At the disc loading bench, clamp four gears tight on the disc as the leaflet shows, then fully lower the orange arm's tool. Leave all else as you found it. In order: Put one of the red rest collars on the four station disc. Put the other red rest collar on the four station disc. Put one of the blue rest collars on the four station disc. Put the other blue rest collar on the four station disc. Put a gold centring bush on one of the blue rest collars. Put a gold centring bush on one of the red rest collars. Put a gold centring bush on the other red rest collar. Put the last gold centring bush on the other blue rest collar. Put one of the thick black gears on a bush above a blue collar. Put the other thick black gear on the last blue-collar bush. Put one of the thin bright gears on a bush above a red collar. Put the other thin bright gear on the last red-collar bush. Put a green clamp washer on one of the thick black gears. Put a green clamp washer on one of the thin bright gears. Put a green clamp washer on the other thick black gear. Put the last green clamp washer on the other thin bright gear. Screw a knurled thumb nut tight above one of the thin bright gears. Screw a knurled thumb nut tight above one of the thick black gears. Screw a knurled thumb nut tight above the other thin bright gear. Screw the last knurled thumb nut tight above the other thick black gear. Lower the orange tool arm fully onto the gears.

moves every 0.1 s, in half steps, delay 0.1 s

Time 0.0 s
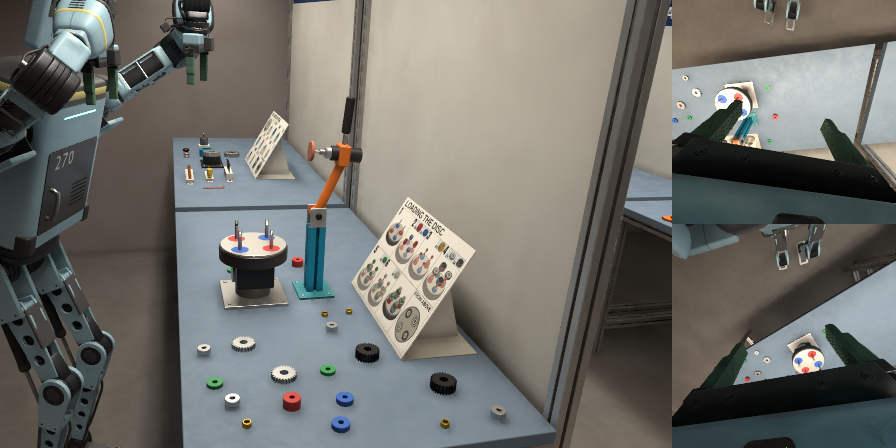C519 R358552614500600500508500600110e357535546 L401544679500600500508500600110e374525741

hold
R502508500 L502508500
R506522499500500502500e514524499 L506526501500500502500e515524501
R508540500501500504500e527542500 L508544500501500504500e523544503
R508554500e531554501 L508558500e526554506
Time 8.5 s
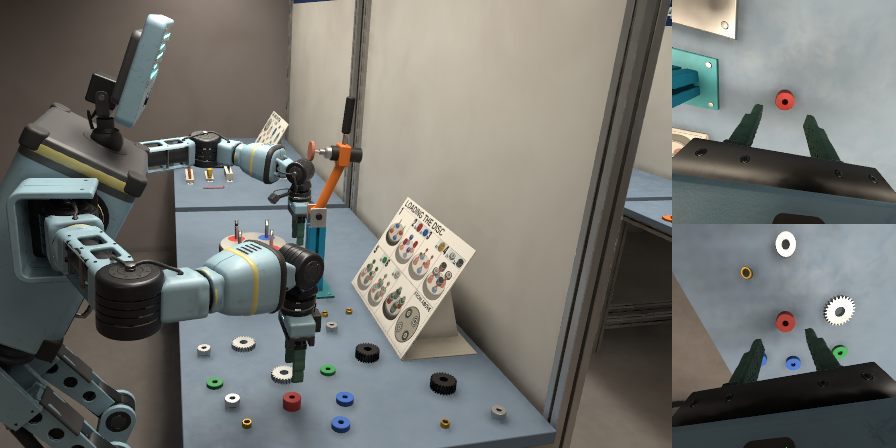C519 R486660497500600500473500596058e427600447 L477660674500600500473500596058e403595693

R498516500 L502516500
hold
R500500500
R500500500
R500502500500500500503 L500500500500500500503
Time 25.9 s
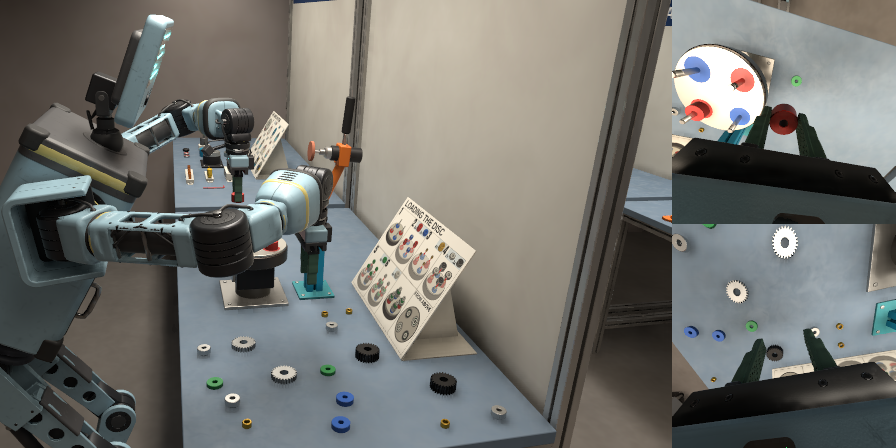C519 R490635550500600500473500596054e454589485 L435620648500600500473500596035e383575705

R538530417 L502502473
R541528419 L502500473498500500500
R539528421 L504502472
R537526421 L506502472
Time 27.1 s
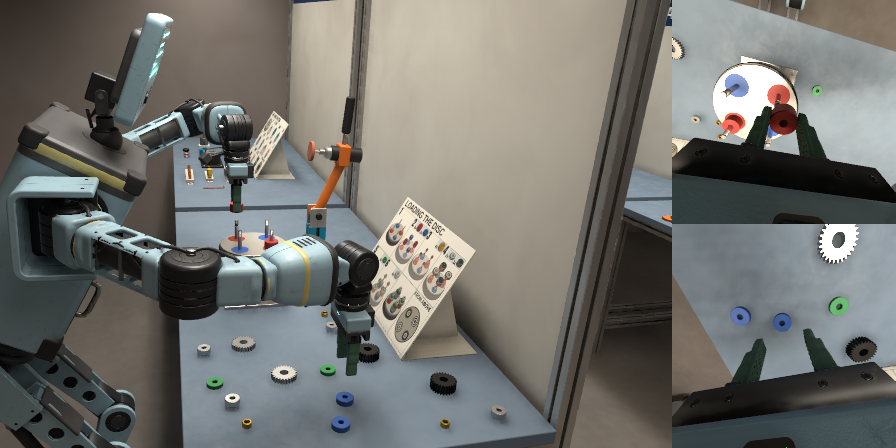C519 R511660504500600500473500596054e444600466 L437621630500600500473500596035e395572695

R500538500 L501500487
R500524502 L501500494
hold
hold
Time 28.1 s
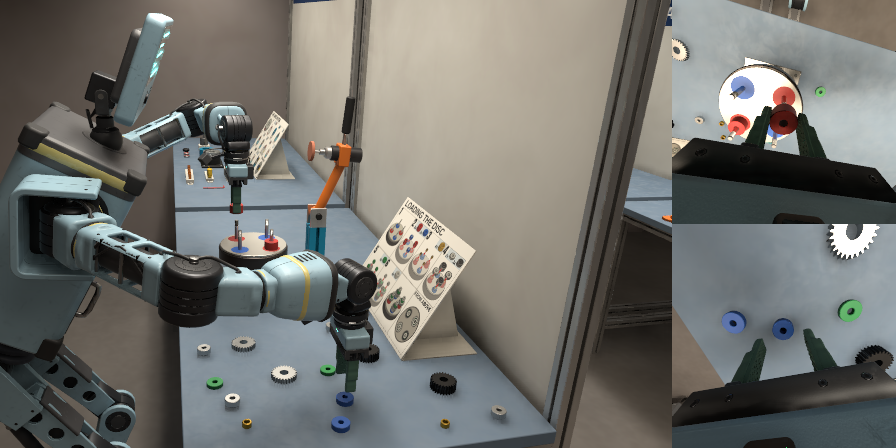C519 R511668504500600500473500596054e444604466 L437621627500600499473501596035e397572693

R500506500 L500512500
R500506500 L500510500
R500506500 L500510500
R500506500 L500512500
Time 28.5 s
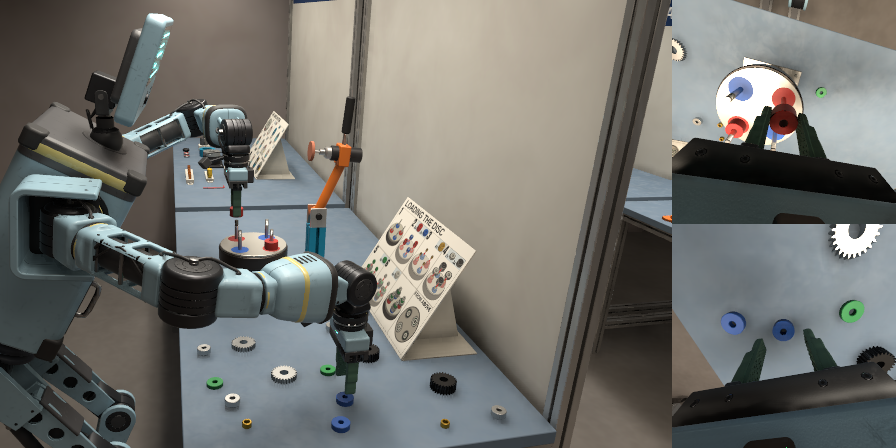C519 R511669504500600500473500596054e444604466 L437624628500600499473500596035e397572693

R500508500500500500503 L500510500
R500508498 L500508500
R500506498500500500497 L500506500
R500506498 L500504500
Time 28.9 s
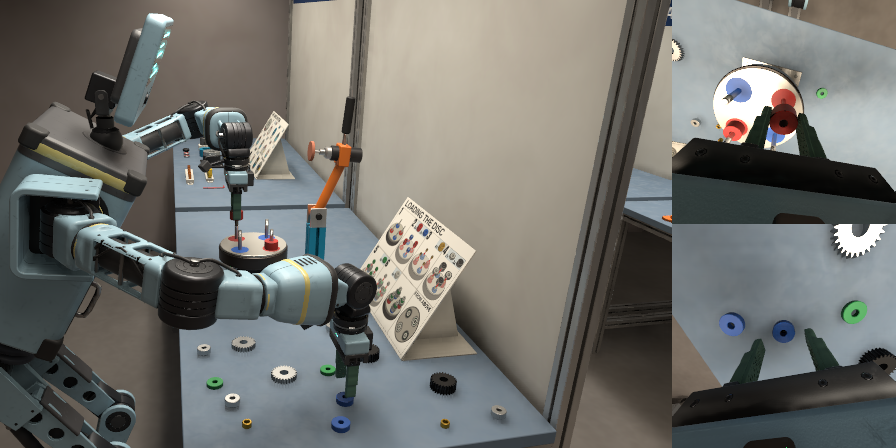C519 R511670504500600500473500596057e444605466 L437626628500600499473501596035e397573694

R500506498 L502504501
R500506500 L500506502
R500506500 L500506500
R500506500 L498508500
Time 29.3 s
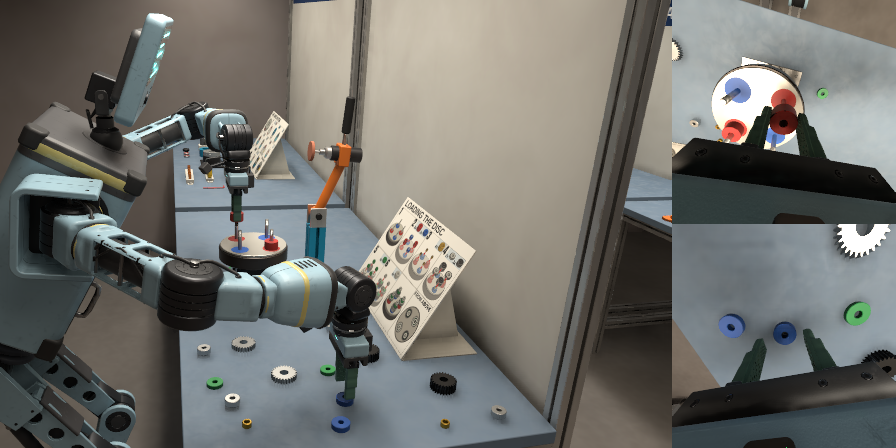C519 R511671503500600500473500596053e444605466 L437627628500600499473501596035e397574694

R500506500500500500503 L500510500
R502506500 L500510500
R502506500500500500495 L500510500
R500506500 L500510500
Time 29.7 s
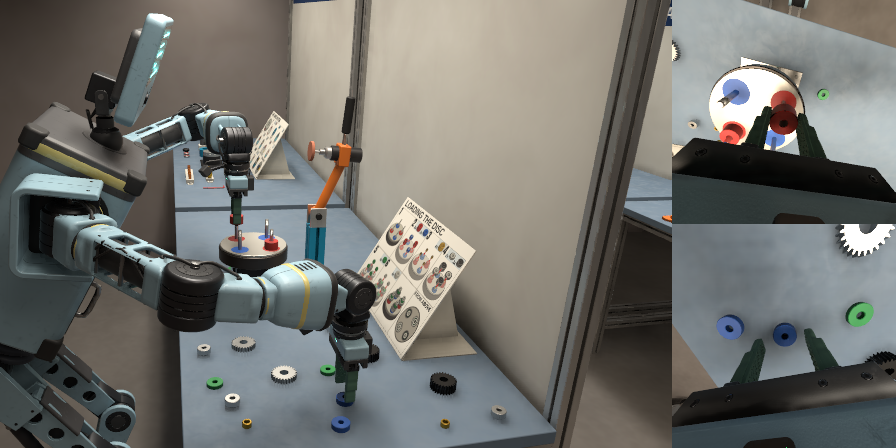C519 R511673503500600500473500596056e444606466 L437629628500600499473501596035e397575694

R500506500 L500512500
R500506500 L500510500
R498506500 L500510500
R498506499 L500510500
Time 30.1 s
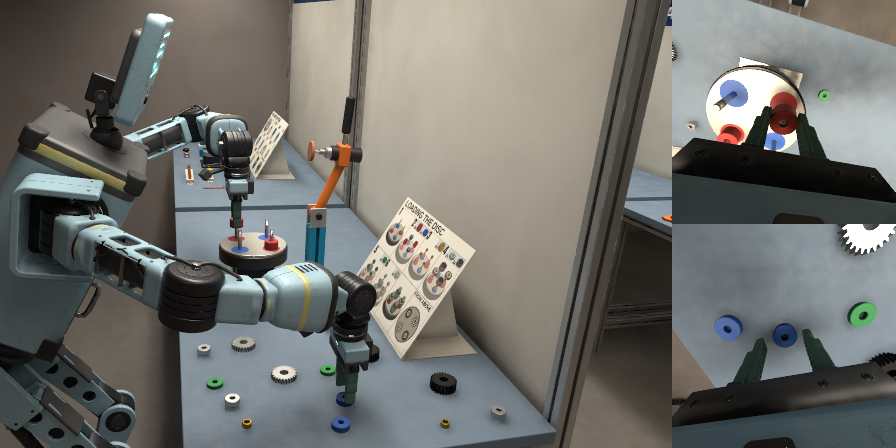C519 R512674503500600500473500596051e445606467 L437632628500600499473501596035e398576694

R500506498 L500510500
R500506500500500500503 L500510500
R500506502 L500510500
R500506500500500500496 L500510500
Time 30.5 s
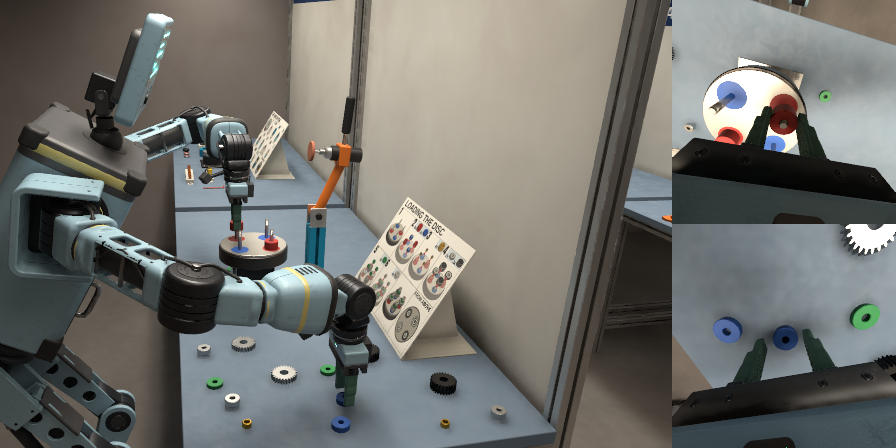C519 R511675503500600500473500596053e444607467 L437634628500600499473500596035e398577694

R500504500 L500510500
R500504500 L500512500
R502506500 L500512500
R502506500 L498510500
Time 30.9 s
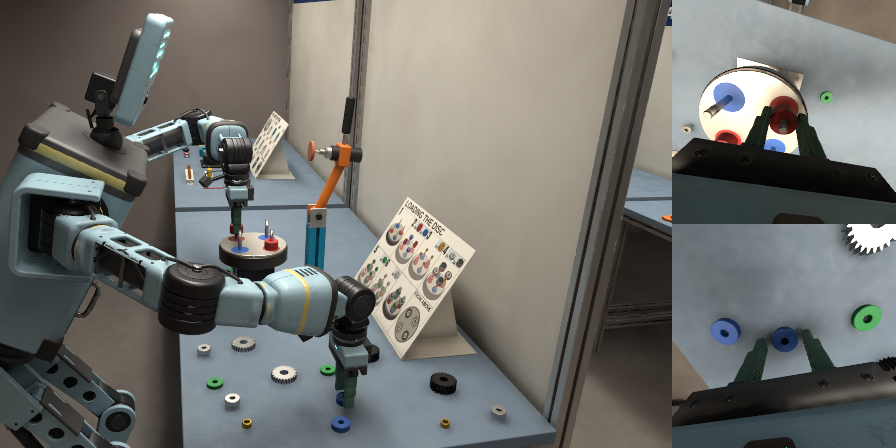C519 R511676503500600500473500596049e445607467 L437636628500600499473501596035e398578694

R500506500 L498510500
R500506500500500500503 L498510500
R500506500 L500510500
R500506500500500500496 L500508500
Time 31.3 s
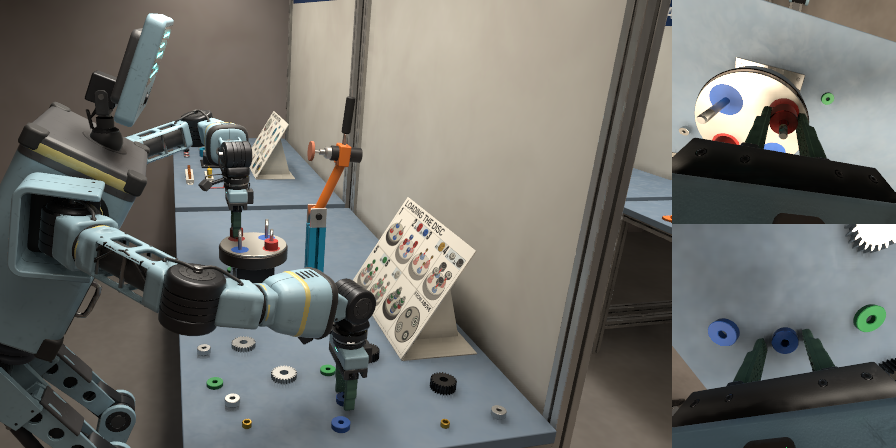C519 R512678503500600500473500596052e445608467 L437638628500600499473501596035e398580695

R500506500
L498502500
R500502500 L498504500
hold
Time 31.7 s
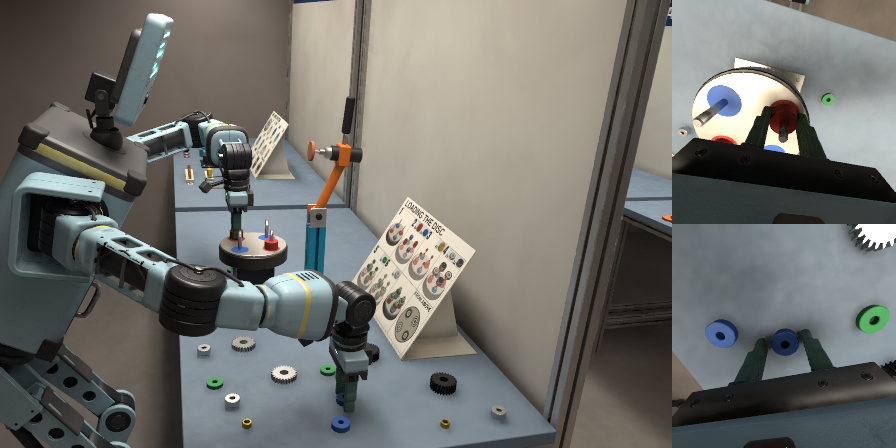C519 R512679503500600500473500596048e445608467 L437640628500600499473501596035e399580695

L500504500
hold
L500504500
hold
hold
L500506500
hold
L500500500
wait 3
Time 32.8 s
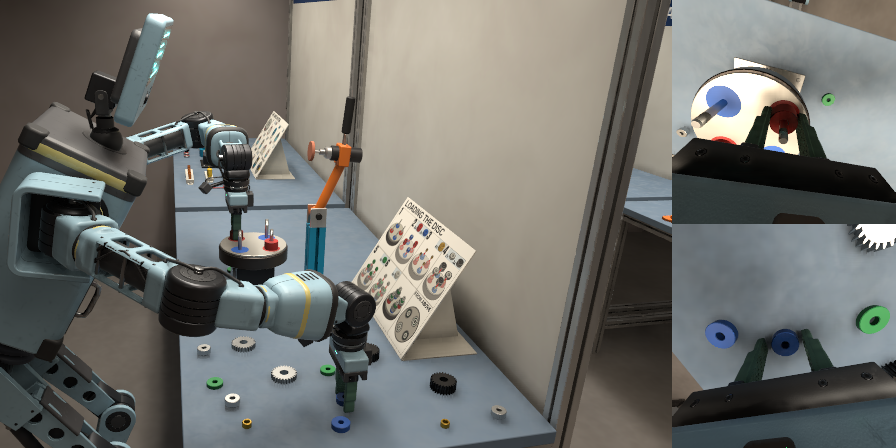C519 R512679503500600500473500596048e445608467 L437640628500600499473501596035e399581695

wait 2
R500500500500500500460 L500500500500500500517
R500500500500500500460
R500500500500500500461
hold
